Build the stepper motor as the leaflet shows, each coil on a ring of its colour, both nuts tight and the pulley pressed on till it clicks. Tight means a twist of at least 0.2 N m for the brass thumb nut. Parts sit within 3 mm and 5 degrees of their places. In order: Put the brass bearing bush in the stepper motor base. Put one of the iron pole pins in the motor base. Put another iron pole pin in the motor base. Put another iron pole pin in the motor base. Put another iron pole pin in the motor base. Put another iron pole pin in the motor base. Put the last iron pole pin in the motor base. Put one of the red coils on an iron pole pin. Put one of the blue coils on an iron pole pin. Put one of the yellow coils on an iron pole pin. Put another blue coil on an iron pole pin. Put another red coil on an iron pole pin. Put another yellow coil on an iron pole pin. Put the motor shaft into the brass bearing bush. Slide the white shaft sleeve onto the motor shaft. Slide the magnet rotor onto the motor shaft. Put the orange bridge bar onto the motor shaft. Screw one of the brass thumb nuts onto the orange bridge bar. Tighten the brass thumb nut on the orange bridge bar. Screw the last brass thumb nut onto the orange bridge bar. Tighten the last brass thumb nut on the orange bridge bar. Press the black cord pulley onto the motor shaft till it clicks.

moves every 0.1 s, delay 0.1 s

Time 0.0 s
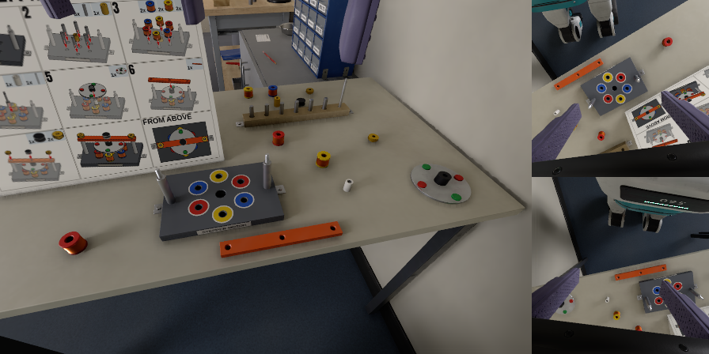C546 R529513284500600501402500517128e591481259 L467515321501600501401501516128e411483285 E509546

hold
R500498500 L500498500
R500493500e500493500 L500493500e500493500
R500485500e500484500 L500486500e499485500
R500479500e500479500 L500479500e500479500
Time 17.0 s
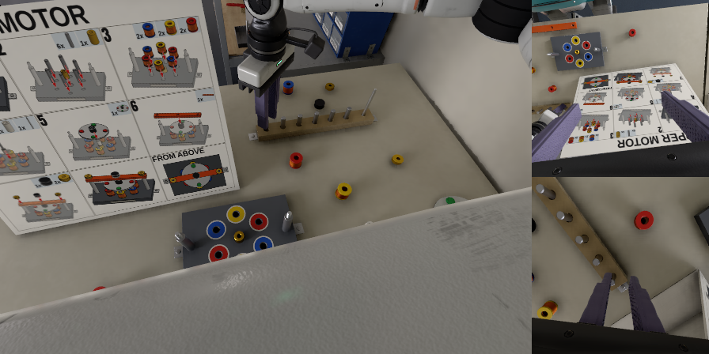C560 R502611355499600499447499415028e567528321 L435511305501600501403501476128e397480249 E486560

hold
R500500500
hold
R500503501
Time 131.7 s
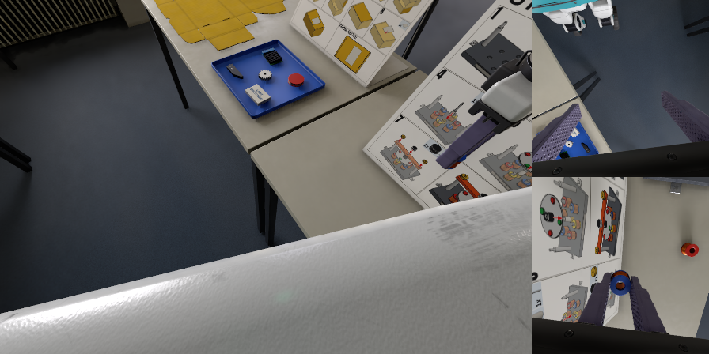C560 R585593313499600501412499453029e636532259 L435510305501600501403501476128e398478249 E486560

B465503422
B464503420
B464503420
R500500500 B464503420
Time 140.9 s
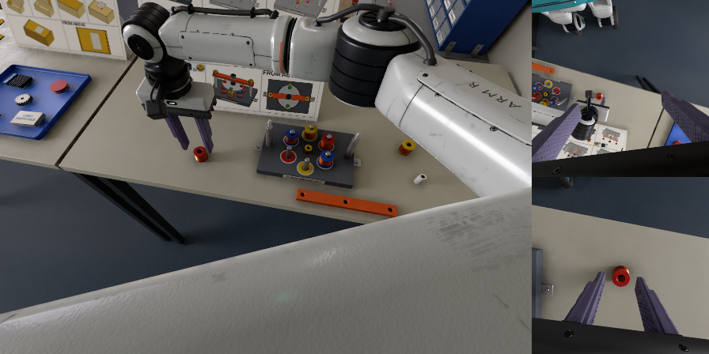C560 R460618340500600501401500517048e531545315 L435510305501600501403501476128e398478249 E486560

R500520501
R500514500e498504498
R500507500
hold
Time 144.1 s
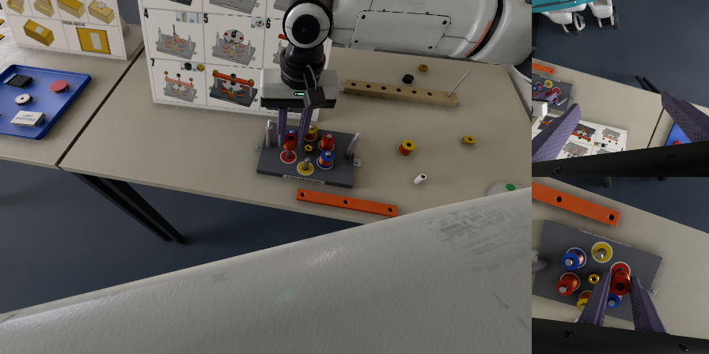C560 R515611337499600501400499503030e587540317 L435510305501600501403501476128e398479249 E486560

R499503501
R499504501
R500504501
R500504500
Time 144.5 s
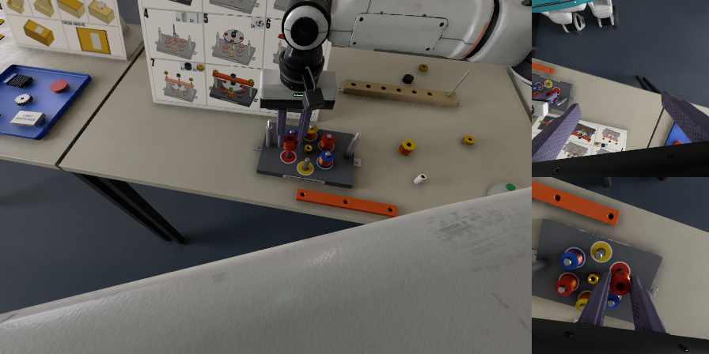C560 R514612337499600501400499503030e587540317 L435510305501600501403501476128e398478249 E486560

R500505500
R500505500
R500504500
R500504500
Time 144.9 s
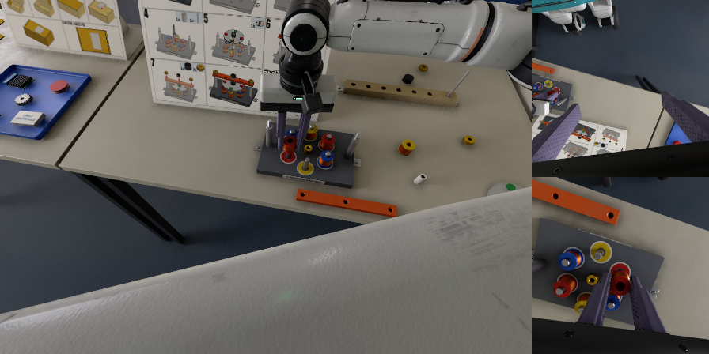C560 R514614337499600501400499503030e587541317 L435510305501600501403501476128e398478249 E486560

R500504500
hold
hold
hold
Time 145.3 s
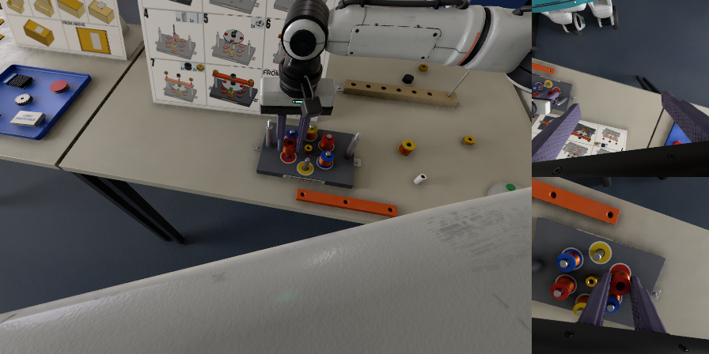C560 R514615337499600501400499503030e587542317 L435510305501600501403501476128e398478249 E486560

R500508500
R500517500
R500517500
R499512501500500500514
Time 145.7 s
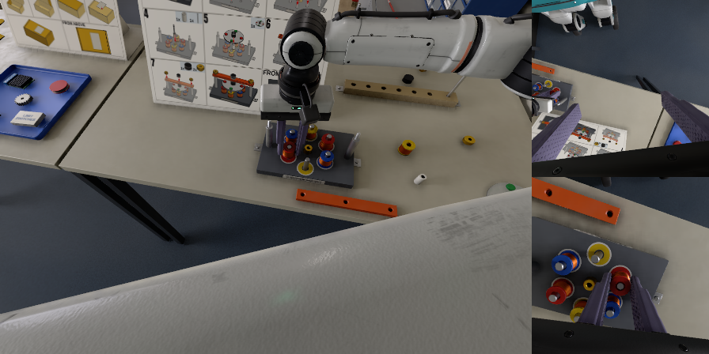C560 R514620337500600501400500503030e586544317 L435510305501600501403501476128e398479249 E486560

R499506501500500500511
hold
hold
R500498500
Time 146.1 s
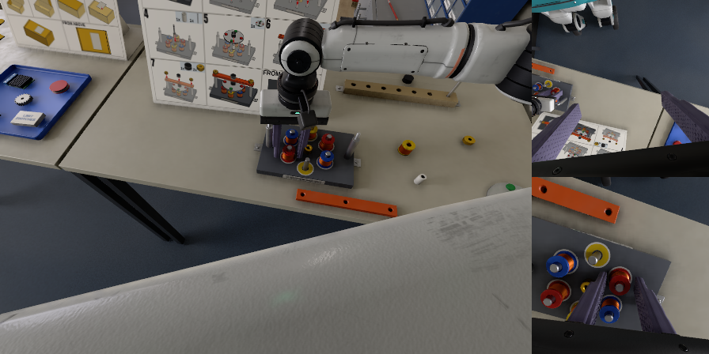C560 R514622338500600501400500503042e586546316 L435510305501600501403501476128e398478249 E486560

R501488499e501491501
R503477501
R510468504
R520466508500500500507
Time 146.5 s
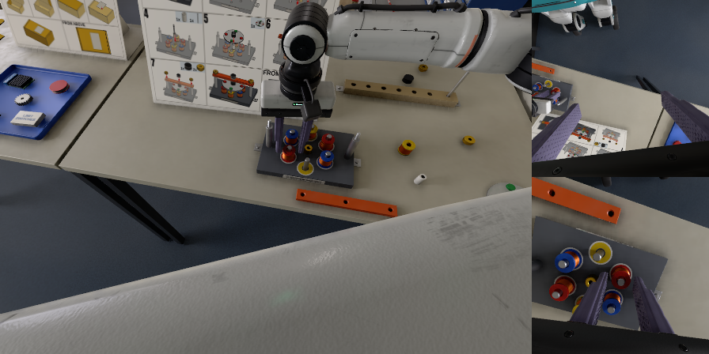C560 R515615338500600501400500503041e587542317 L435510305501600501403501476128e398478249 E486560

R534476512
R545490515
R550500516
R552504515e531496481
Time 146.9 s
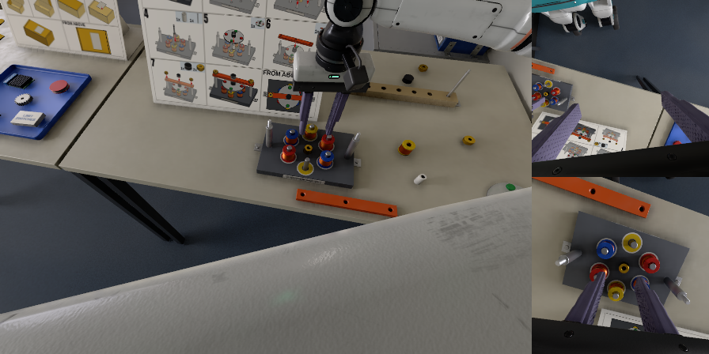C560 R531607344499600501400499503048e598538312 L435510305501600501403501476128e398479249 E486560

R552504511
R552503508
R553504504
R554505500
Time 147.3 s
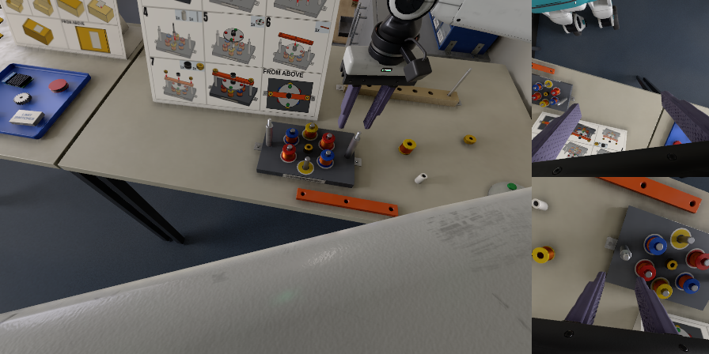C560 R554608348499600501400499503048e612536302 L435509304501600501403501476128e398478249 E486560

R553505497
R552505495
R551508494e520496472
R547513493e516496475
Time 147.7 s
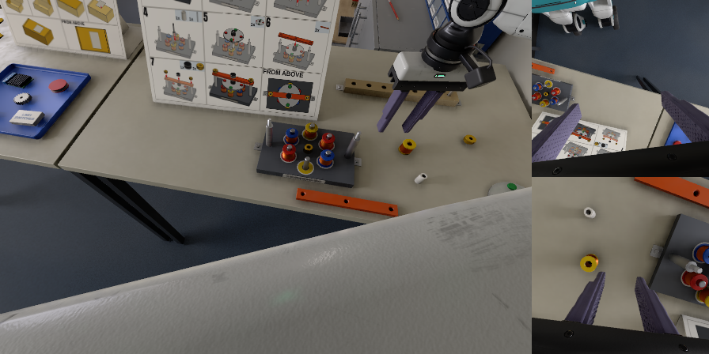C560 R578610346499600501400499503048e623536289 L435510305501600501403501476128e398478249 E486560

R532517494
R517517497
R507510499
R502503500
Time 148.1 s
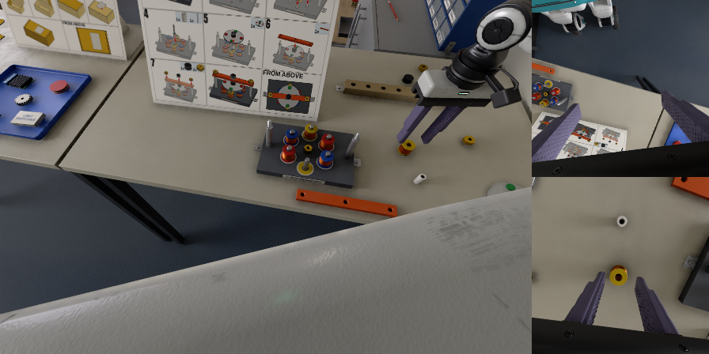C560 R590618344499600501400499503048e628537281 L435510305501600501403501476128e398479249 E486560

R500500500
hold
R500502500
R500512500
R500521500
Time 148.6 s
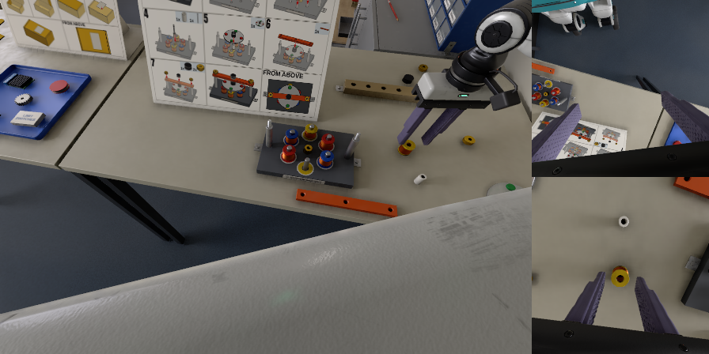C560 R590619344499600501400499503048e629537281 L435510305501600501403501476128e398479249 E486560

R501520500
R501513501
R500506500
hold
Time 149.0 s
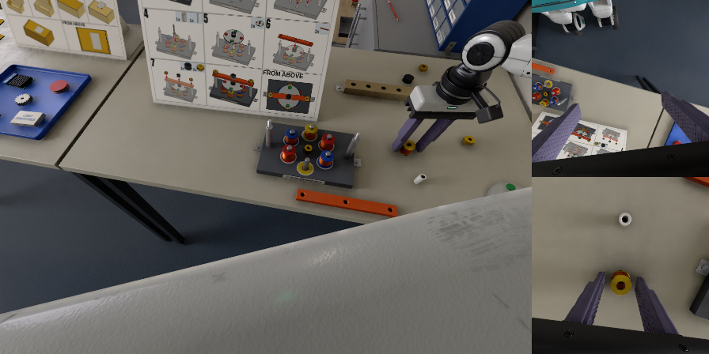C560 R591626344500600501400500503048e628538282 L435510305501600501403501476128e398478249 E486560

hold
R500500500500500500460
R500500500500500500460
R500500500500500500460
hold
R500500500500500500460
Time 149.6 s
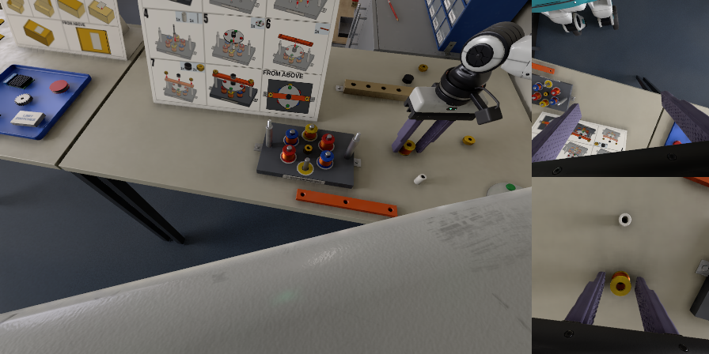C560 R591626344500600501400500503040e628538282 L435510305501600501403501476128e398478249 E486560

hold
R499499499
R494493495
R488486489500501500500
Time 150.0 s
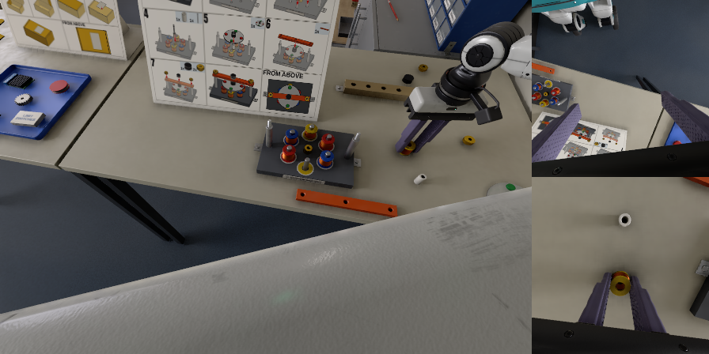C560 R590626344500600501400500503029e628538282 L435510305501600501403501476128e398479249 E486560

R477483479500502500500
R468484470500502500500
R463485465499502500500
R461485465499503500500
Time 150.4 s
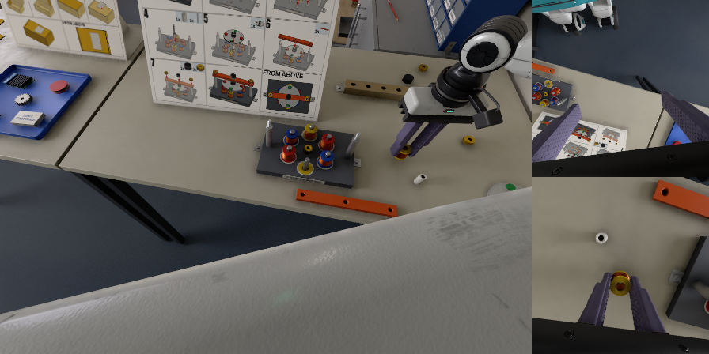C560 R581620335500600502400500505029e629537279 L435510305501600501403501476128e398478249 E486560

R458486471499503501500
R455486478499502501500e487500522
R452486487499502500500e479499533
R449486496499503500500
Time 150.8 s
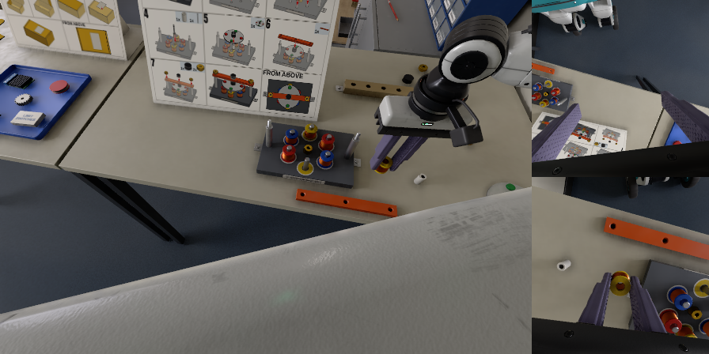C560 R562613323500600501400500509029e626537284 L435510305501600501403501476128e398478249 E486560

R448487504499503501500
R449489511500502501500
R450492514500502501500
R453496515500502500500
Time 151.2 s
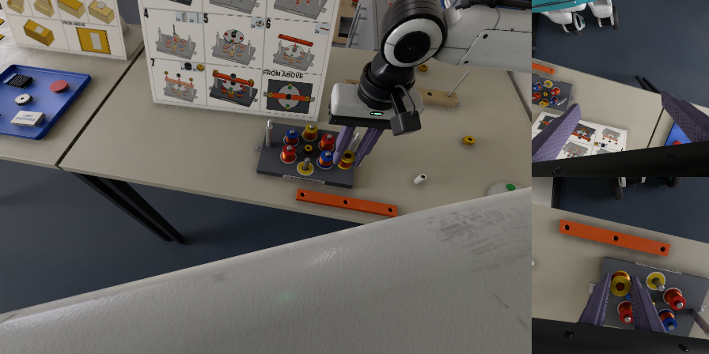C560 R540608324500600500401500513029e612538302 L435510305501600501403501476128e398478249 E486560

R467504511501502500500e470500520
R481511506
R493509503
R498504501500500501500
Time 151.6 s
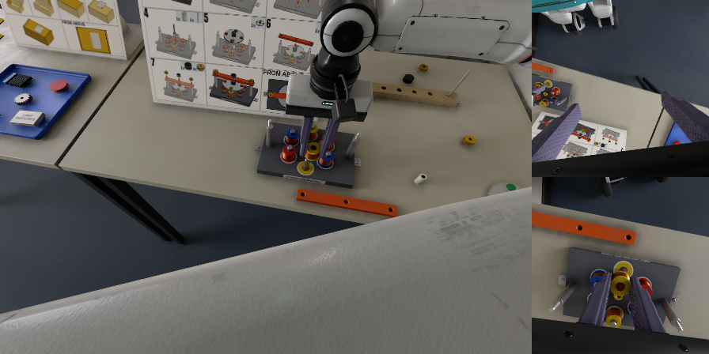C560 R525609328501600501401501516029e598538312 L435510305501600501403501476128e398478249 E486560

hold
hold
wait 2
R500500500
R500502500
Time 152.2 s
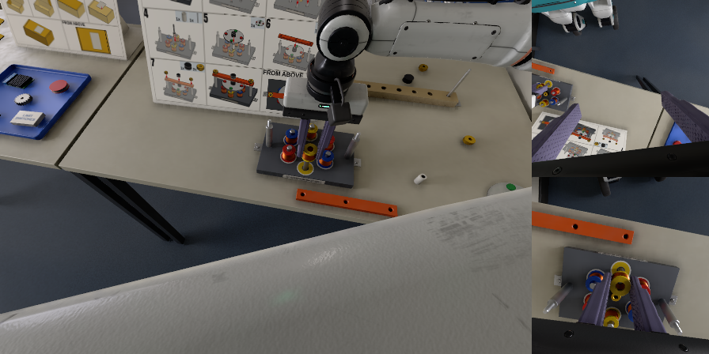C560 R524610329500600501401500516029e598539312 L435510305501600501403501476128e398478249 E486560

R499504500
R499505501
R500505501
R500505500
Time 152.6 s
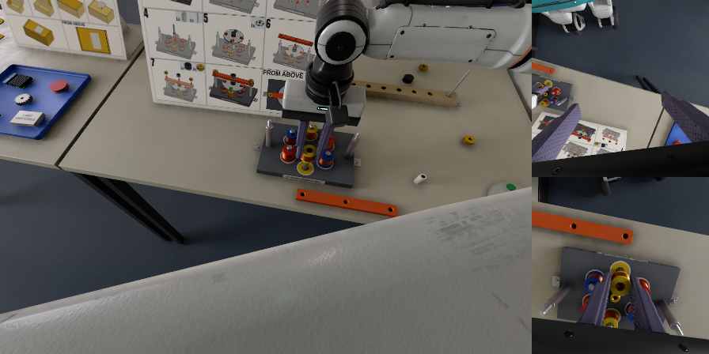C560 R524612329500600501401500516029e597540312 L435510305501600501403501476128e398478249 E486560

R500505500
R500505499
R500504499
R500504500
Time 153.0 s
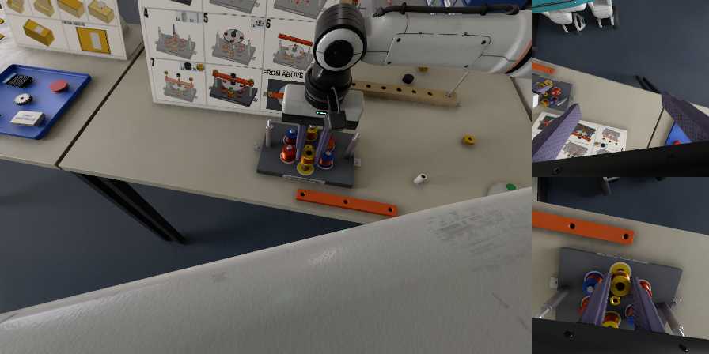C560 R524614329500600501401500516029e597541312 L435510305501600501403501476128e398478249 E486560

R500503501
hold
R500500500
hold
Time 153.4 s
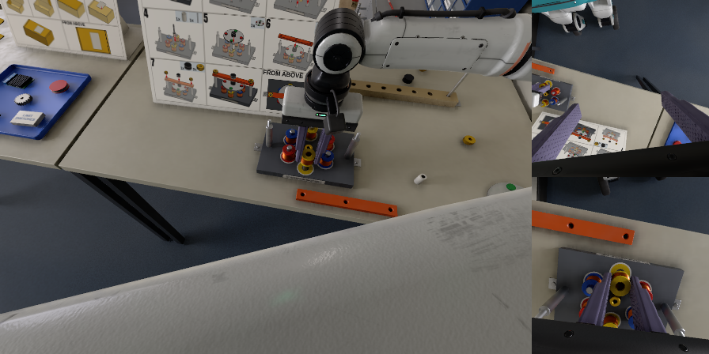C560 R524615329500600501401500516029e597541312 L435510305501600501403501476128e398478249 E486560

hold
hold
R500509500
R499517500
R499517500
